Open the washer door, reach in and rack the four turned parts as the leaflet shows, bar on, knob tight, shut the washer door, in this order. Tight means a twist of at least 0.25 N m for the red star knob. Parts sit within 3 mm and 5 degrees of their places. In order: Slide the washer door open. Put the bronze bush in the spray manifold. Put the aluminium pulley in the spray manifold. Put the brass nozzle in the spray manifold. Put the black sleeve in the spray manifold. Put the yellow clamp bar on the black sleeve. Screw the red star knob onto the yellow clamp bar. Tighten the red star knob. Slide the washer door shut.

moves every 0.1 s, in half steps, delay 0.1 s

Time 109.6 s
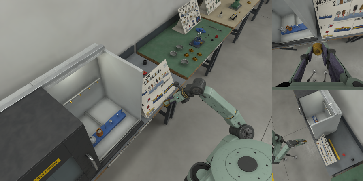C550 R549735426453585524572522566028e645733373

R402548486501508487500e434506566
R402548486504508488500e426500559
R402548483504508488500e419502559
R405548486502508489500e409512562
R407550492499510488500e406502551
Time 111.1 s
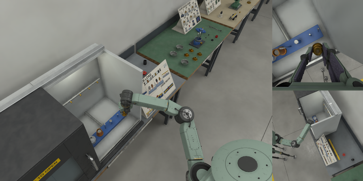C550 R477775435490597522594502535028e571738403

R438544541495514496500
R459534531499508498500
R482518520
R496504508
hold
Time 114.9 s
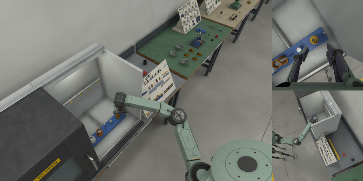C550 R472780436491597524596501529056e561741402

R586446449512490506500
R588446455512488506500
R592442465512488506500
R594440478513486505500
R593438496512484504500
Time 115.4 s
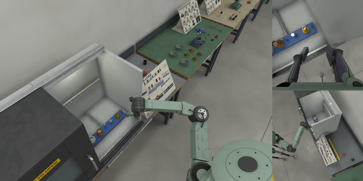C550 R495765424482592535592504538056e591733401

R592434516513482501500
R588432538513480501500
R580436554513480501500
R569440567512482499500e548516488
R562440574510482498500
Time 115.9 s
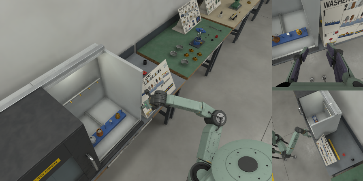C550 R517748432473587542584500554056e614732395

R552448571509484499500
R539458558507488500500
R522474538507494500500
R509488516504498499500
hold
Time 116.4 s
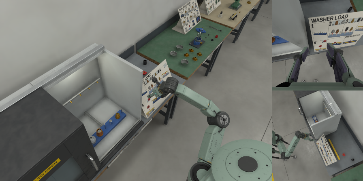C550 R527738446469584544578496562056e619734394

R500500500
hold
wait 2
R499502498
hold
hold
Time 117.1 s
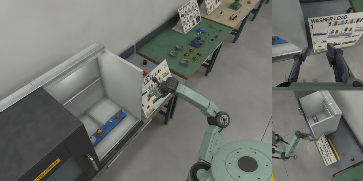C550 R527738446469584545578495562056e619734394

hold
B502499500
B505495500
B510490500
B516485500
B522480500
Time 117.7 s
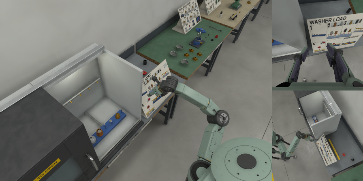C550 R528738449469584545578495562056e619734397

B527475500
B532470500
B535466500
B539463501
B542460501
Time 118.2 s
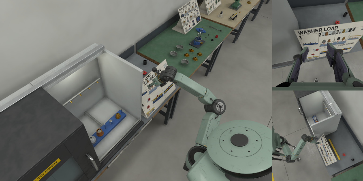C550 R528738471469584545578495562056e620734416

B545459500
B546457500
B547456500
B548454501
B548455500
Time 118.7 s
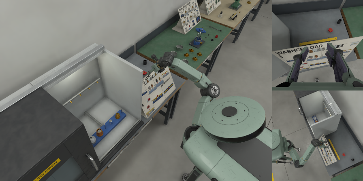C550 R529738503469584545578495563056e621734448

B547456500
B545458500
B543459501
B540462501
B536466500
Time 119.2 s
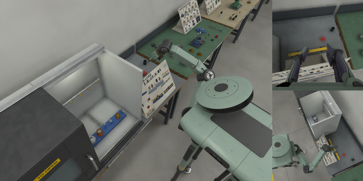C550 R530738536469584545578495563056e622734481

B532470500
B527474500
B522479500
B518484500
B513488500
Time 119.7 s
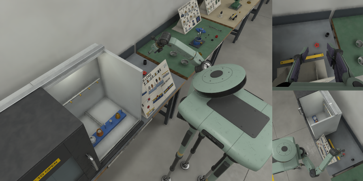C550 R531738556469584545578495563056e623734503

B507493500
hold
hold
hold
hold
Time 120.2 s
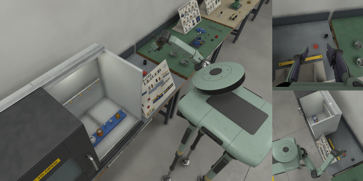C550 R531738559469584545578495563056e623734508

hold
hold
hold
R497516519501498502500
R493536539502498503500
R491558557501496504500
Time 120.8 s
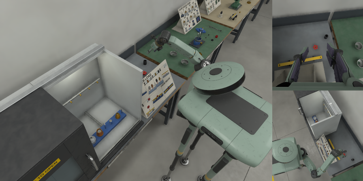C550 R531740562468584545577495563056e623735508

R491570567502496506500
R491576575505496507500
R490578577505496507500
R490576573505496507500
R488576574505496507500
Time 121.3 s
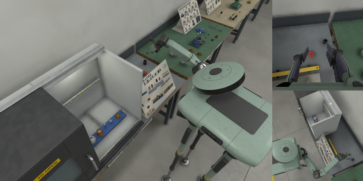C550 R528758580463581545575498566056e623747513

R488574574505496507500
R489576576505496507500
R489576571505496507500
R489578568505496507500
R490580566505496507500
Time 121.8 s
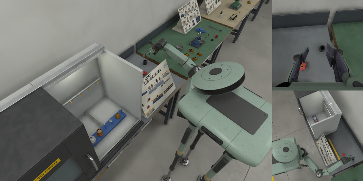C550 R525778599457578546572500569056e618761517

R490582558506496505500
R493572542505498504500
R496554522
R500528507
hold
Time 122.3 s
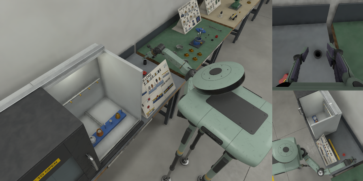C550 R523796609453575547571500571056e614772519

hold
R500500500501500502500
hold
R500500500
hold
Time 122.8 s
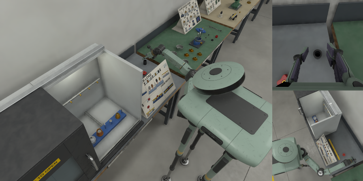C550 R523796610453574547571500571056e615773519

hold
R500498500
R502498499
hold
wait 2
R498520501
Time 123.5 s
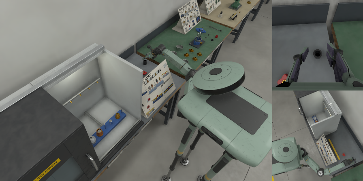C550 R523796609453574547571500571056e615773519

R498540504
R498556504
R498558501
R499550498
R500540500
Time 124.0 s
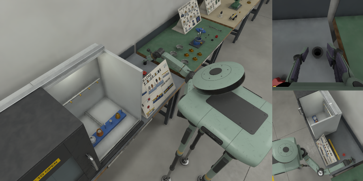C550 R523807610453574547571500571056e615778519

R500524500
hold
hold
hold
R500500500500500500460
R500500500500500500460
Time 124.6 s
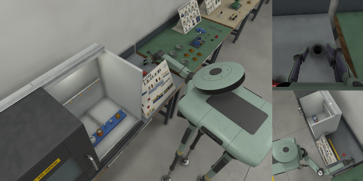C550 R523811610453574547571500571056e616781518

R500500500500500500460
R500500500500500500460
R500500500500500500460
R500500500500500500465
hold
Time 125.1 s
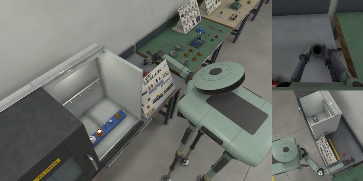C550 R523811610452574547571500571034e616781518

hold
R500490500
R500472500
R501456502
R500456500
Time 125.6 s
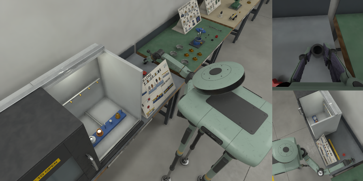C550 R523808610453574547571500571034e615780518

R500466500
hold
hold
hold
hold
R505478482497500502500
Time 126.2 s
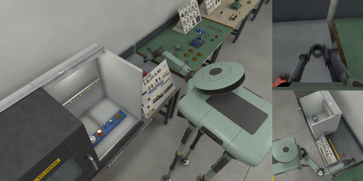C550 R523803610453574547571500571034e615776519

R510456462492498503500
R515432441491496504500
R517428430491496504500e535480488
R513426420491496504500
R508428417491498504500
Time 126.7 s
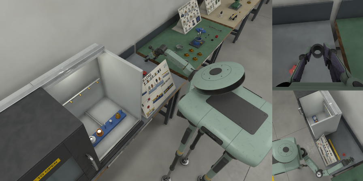C550 R526791599450575543570506572034e621773517

R504426414492498503500
R500428410494498502500
R498430409494498502500
R496434407
R495436409
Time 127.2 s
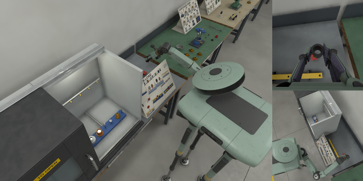C550 R527773577447576538569512572034e629765513

R494436407498500501500
R492438408
R491438406500502500500
R489440408
R489440408
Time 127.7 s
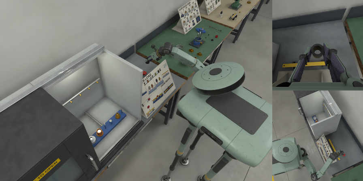C550 R525757553447576538569512571034e633754509

R490438405
R491440406500500500500
R491440406
R493442410
R495450426498500501500
